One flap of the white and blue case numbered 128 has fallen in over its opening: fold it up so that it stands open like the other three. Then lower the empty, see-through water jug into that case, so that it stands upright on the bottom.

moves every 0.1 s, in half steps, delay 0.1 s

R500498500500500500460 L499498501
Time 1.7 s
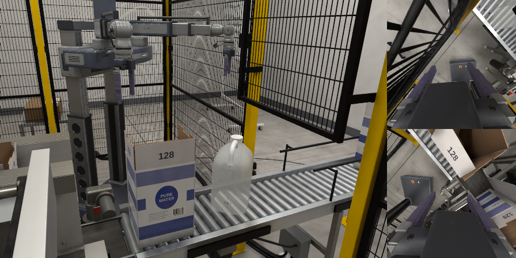C520 R434572530500600500465500406080e424509554 L549572686500600500465500406080e526509695

R513498493503498497460 L480498508
R529498481506494492460 L450498520
R550496463510492485500 L429498529
R569494451513490479500 L423498532
R579490444516486476460 L443498524
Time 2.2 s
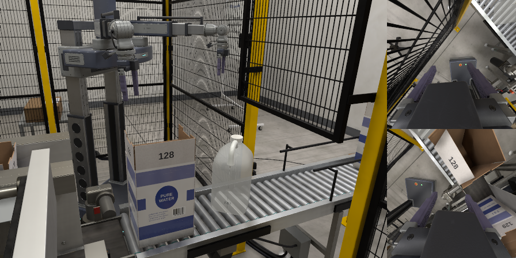C520 R442572525508600506469508405067e426509546 L538572690500600500465500406080e517509698

R581486442516486476460
R582484441515486475460 L497500503
R582480444512486475460
R572480451512488478463
R555480462510492482500
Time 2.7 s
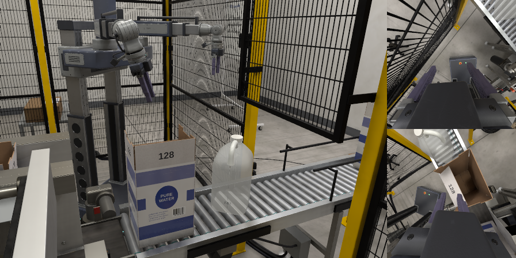C520 R465568508528593523487527405018e438509517 L533572692500600500465500406080e509509701

R533486477505496487500
R513492493
hold
R500496503500500500500
hold
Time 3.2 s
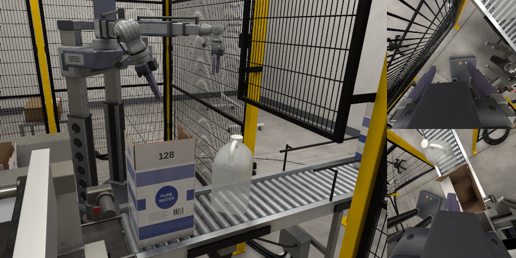C520 R469566504533591526491530405000e439509512 L533572692500600500465500406080e509509701

R499500501 L500502500
R499508501e500512500 L500510500e500512500
R500520503e500522500 L500520503e500522500
R500532503e500534500 L500532503e499534501
R500542503e501542501 L500544503e500542500
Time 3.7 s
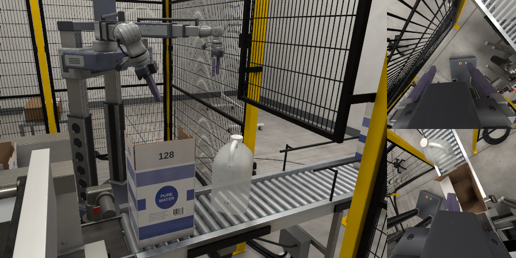C520 R469570504533591526491530405000e439512512 L533575692500600500465500406080e509512701

R500550500e504544502 L500552503e500544500
R500554500e506544503 L499556501e500544500
R500554503e506544503 L500558500e500544500
R500550503e501544501 L501556501e500544500
R501552501e501544501 L500556503e500544500
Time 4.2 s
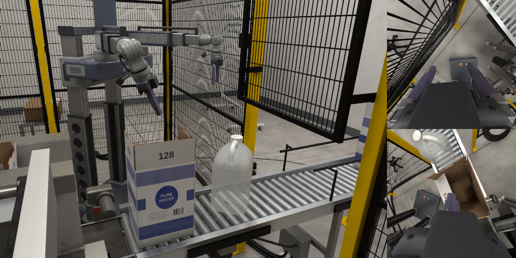C520 R469584504532591525490529405000e440526512 L533589692500600500465500406080e510526701

R500552500e500544500 L500556503e500544500
R499550501e500544500 L499556501e500544500
R499552501e500544500 L500558500e500544500
R500552503e501544501 L499556501e500544500
R500552503e501544501 L500556503e500544500
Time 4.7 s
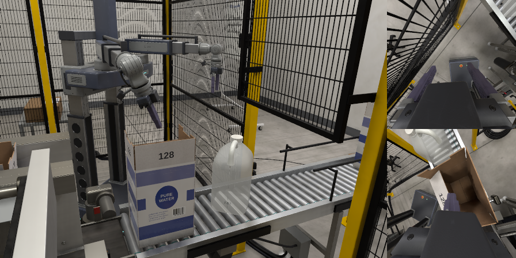C520 R469596504532592525490529405000e440539512 L533602692500600500465500406080e509539701

R500552503e501544501 L500558503e500544500
R500550500e500544500 L501556501e500544500
R500552500e501544499 L501556501e500544500
R499550501e500544500 L500556500e500544500
R500548503e500544500 L499554501e500544500
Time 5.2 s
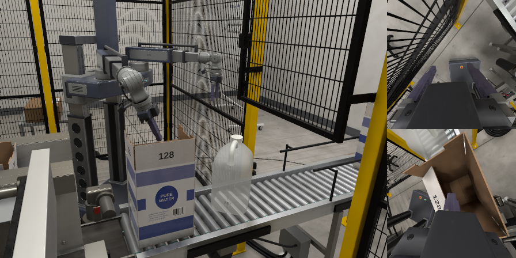C520 R469609504532592525490529405000e440551512 L533614692500600500465500406080e510551701

R500544503e497544497 L499548501e500544500
R501532501e496538496 L500538503e500538500
R500518500e497522497 L500522503e500522500
hold
hold
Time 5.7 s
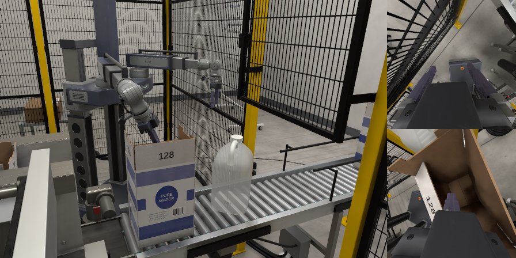C520 R469616504533591526491530405000e439559512 L533622692500600500465500406080e509559701

R492492518503500497500
R485490536507500496500
R479484548510500493500
R478480549512498489500
R478478549513498488500
